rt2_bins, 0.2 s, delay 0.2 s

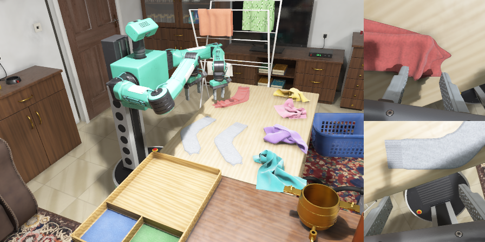R 420 -39 972, -1 0 -100, -19 -98 0, 100. L 469 231 842, -1 1 -100, -60 -80 0, 47. Base. Camera 1078 -1364 1668, -42 75 -51, 89 46 -7

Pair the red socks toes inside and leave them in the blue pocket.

0 128 128 128 128 128 128 22 128 126 118 128 128 127 150 128 128 128
